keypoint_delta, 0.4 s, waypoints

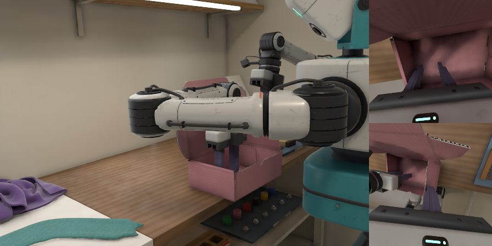R 236 226 1030, -14 98 -16, 68 22 70, 0. L 107 365 903, 0 100 0, 70 0 71, 48. Base. Camera 380, -1 20 98, 100 4 0

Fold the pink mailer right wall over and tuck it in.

R467505477520508521527503528 L500512500500500500500500500 B500500500
